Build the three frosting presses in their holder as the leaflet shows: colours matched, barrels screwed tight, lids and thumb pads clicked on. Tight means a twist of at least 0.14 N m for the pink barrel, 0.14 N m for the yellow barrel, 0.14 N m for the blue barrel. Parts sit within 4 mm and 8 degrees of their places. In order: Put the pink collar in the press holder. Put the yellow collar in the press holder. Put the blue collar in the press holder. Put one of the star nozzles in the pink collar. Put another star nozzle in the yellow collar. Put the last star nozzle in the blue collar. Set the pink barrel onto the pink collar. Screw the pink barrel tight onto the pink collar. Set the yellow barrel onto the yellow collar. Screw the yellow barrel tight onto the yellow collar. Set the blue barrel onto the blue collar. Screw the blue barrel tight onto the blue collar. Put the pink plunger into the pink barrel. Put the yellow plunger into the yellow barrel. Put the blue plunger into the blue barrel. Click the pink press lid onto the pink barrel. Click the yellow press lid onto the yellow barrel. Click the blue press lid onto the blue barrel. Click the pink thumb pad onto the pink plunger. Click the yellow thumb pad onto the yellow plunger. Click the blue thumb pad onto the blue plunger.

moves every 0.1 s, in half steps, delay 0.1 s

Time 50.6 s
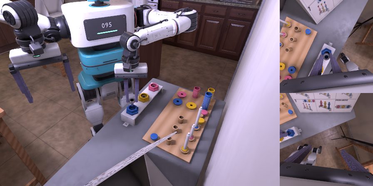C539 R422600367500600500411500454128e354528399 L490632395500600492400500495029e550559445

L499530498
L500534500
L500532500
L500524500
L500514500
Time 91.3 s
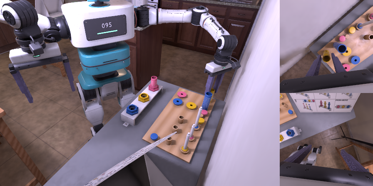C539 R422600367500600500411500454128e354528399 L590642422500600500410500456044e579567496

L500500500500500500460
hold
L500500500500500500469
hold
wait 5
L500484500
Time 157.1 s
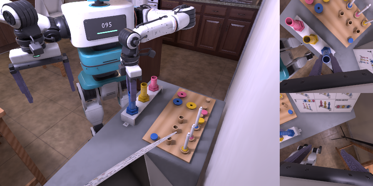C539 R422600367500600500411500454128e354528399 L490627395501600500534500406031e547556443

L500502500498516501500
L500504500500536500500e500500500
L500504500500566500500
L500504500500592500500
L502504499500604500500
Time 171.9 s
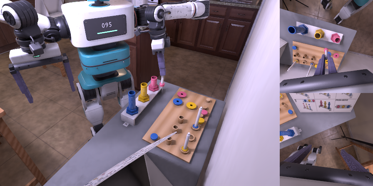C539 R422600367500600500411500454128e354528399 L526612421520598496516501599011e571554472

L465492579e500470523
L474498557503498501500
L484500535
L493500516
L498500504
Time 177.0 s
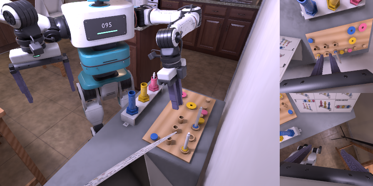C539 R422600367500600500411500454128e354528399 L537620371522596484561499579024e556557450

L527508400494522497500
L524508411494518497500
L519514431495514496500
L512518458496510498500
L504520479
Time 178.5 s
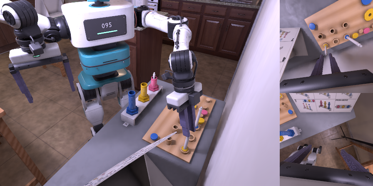C539 R422600367500600500411500454128e354529399 L544630347521595477574500567024e540565437

L500524500
L497512499
L500504500
L500502500
hold
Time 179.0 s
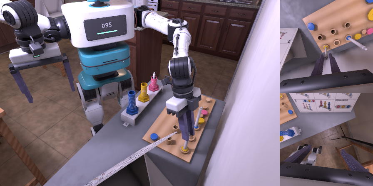C539 R422600367500600500411500454128e354529399 L544634347521595477574500567024e540568437

L500500500500500500476
hold
hold
hold
hold
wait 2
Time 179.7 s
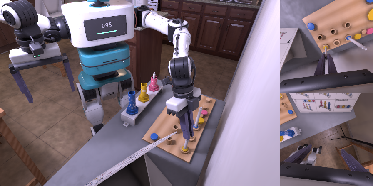C539 R422600367500600500411500454128e354529399 L544634347521595477574500567011e540568437

hold
L500484500
L498468501
L496448505
L490436515e513460513
L478442541e536454530
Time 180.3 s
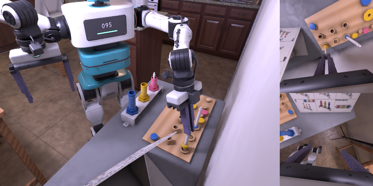C539 R422600367500600500411500454128e354529399 L543628348521595477574500567011e541565438

L467456566e553462543
L458464578
L454464583
L452466584
L454464583
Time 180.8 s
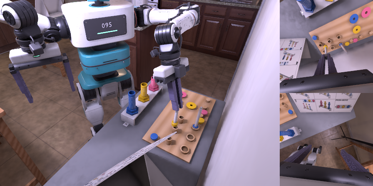C539 R422600367500600500411500454128e354528399 L533614367522595476574500567011e553555448

L455466585
L455464585e518470531
L454464583e512466528
L452464584
L452466584
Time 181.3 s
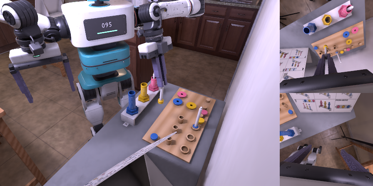C539 R422600367500600500411500454128e354528399 L520604390521595476574500567011e559547457

L454466583
L452468584
L453474581e496470514
L460492570e496478509
L469512553e498490504
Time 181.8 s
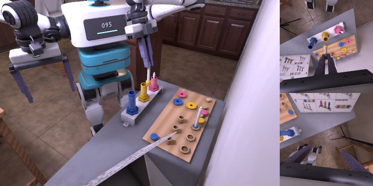C539 R422600367500600500411500454128e354528399 L508596412522595476574500567011e560540462

L482522529e501504497
L492522510e502508496
L497514502
hold
hold
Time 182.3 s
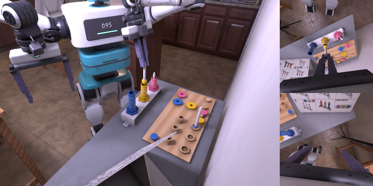C539 R422600367500600500411500454128e354529399 L505600417521595477574500567011e560540462

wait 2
L499508498
L497516499
L498524501
L500530500
L500544500
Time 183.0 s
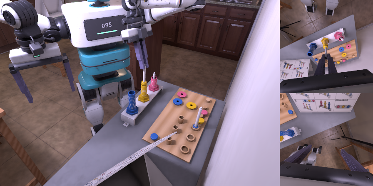C539 R422600367500600500411500454128e354528399 L504603417521595477574500567011e560541461

L500558500
L500564500
L500560500
L500544500
L498528501
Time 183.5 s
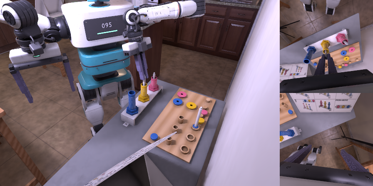C539 R422600367500600500411500454128e354528399 L505618417521595477574500567011e561549458

L500516500
L500510500
hold
hold
L500502500500500500515
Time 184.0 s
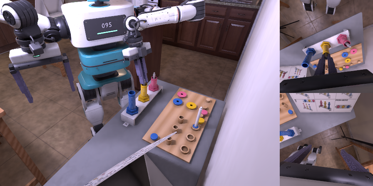C539 R422600367500600500411500454128e354528399 L504623417521595477574500567011e561551457

hold
hold
hold
hold
hold
L500482500
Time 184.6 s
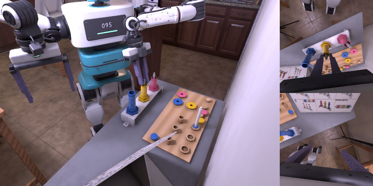C539 R422600367500600500411500454128e354528399 L504623417521595477574500567026e561552457

L502464499
L508452493e505472516
L520452486501498502503
L542472468504494502500
L567498451505490504500
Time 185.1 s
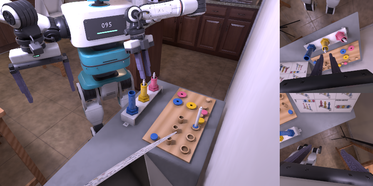C539 R422600367500600500411500454128e354528399 L506614416521595477574500568026e562547461

L582510442506490506500
L587510439506490506496
L588510436503488505500e513516513
L588512436503488505500e505510504
L588510436503488505505
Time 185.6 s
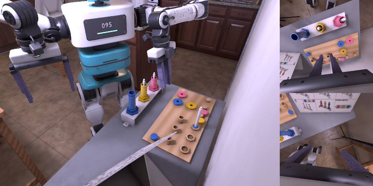C539 R422600367500600500411500454128e354528399 L530615399517597485566500575029e567552466

L585510436502490503515
L585510436502490503500
L585510436503488505500
L578510443502490503500
L565508452501492502490
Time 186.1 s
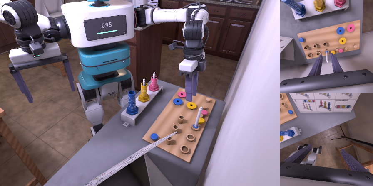C539 R422600367500600500411500454128e354528399 L551618384513599491558500581034e565557461

L540512469500494500500
L518516483
L505510492499500498500
L501504497
hold
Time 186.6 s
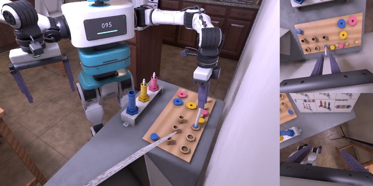C539 R422600367500600500411500454128e354528399 L561621376512599493554500584024e562559456

hold
hold
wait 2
L500512500
L500528500e503506505
L503536501
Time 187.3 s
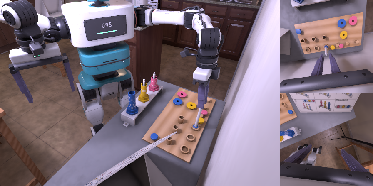C539 R422600367500600500411500454128e354528399 L561622376512599492555500584024e562560456

L502534499
L500526500
L498514501
L500504500
hold
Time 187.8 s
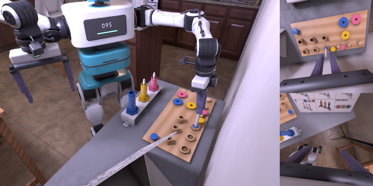C539 R422600367500600500411500454128e354529399 L562629376512599493554500584024e562563456

L500500500500500500476
hold
hold
hold
hold
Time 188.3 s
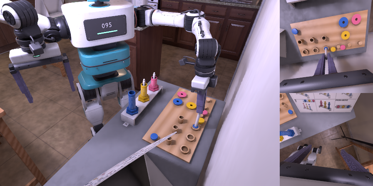C539 R422600367500600500411500454128e354529399 L562630376512599493554500584011e562563456

hold
L499484498
L497466499
L486448504
L470438508
L445440516
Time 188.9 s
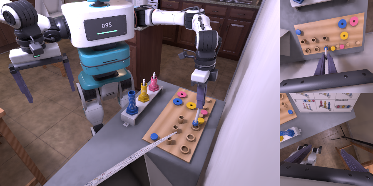C539 R422600367500600500411500454128e354529399 L560623376512599492555500584011e562560456

L422450521501500502500e495468503
L412454524e491466501
L409454526
L410454525
L409454523
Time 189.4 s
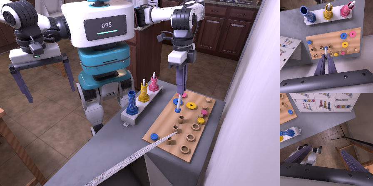C539 R422600367500600500411500454128e354528399 L537607383512599492554500584011e560552457

L408454524
L409454523
L410454525e467466483
L410454525e462462483
L409456523e457464482
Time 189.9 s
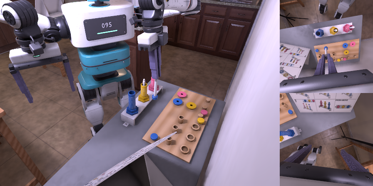C539 R422600367500600500411500454128e354528399 L513594389512599492554500584011e552543452

L409462523
L420478522
L434496518
L460512512
L481518504
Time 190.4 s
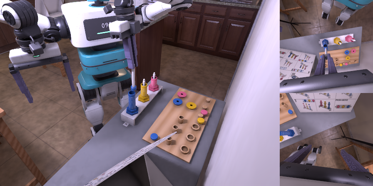C539 R422600367500600500411500454128e354528399 L493588395512599492554500584011e541537447

L496514500
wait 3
L500500500
hold
hold
L500508500
L500516500
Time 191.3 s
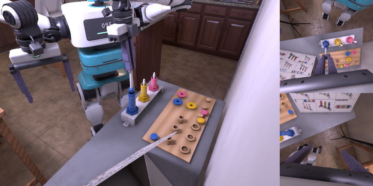C539 R422600367500600500411500454128e354528399 L490591395511599492554500584011e541538446

L503522501
L500526500
L500540500
L500554500e510518497
L500562500
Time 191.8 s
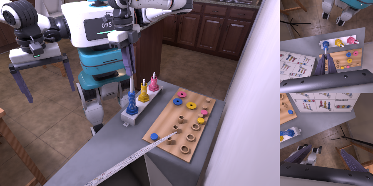C539 R422600367500600500411500454128e354528399 L490598395512599492554500584011e542541445

L500562500
L500560500
L500554500
L500540500
L500524500
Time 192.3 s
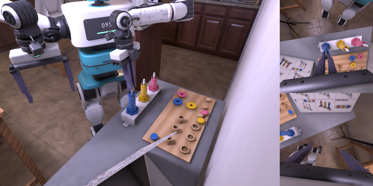C539 R422600367500600500411500454128e354528399 L490614395512599493554500584011e544549443

L500512500
L500508500
hold
L500502500
hold
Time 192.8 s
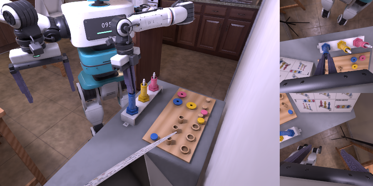C539 R422600367500600500411500454128e354528399 L490618395512599492554500584011e545551443

hold
L500500500500500500515
hold
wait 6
L500486500
L501468502
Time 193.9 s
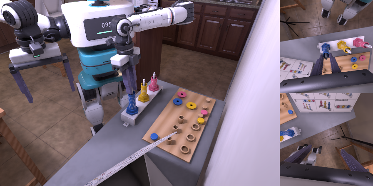C539 R422600367500600500411500454128e354528399 L490618395512599492554500584026e545551443

L506454503500498500500e499472510
L516450507500494500536
L539470523501486502500
L564498537502480503500
L577524543503476505500
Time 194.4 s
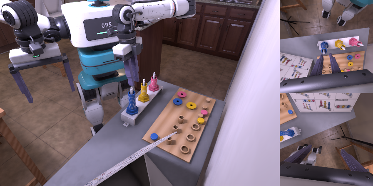C539 R421600367500600500411500454128e354528399 L495608398512599493550500587026e548546447

L578540545503474505500e564520557
L578550545502474503500
L575552544502474503500
L575554544503474505500
L577554543502474503500
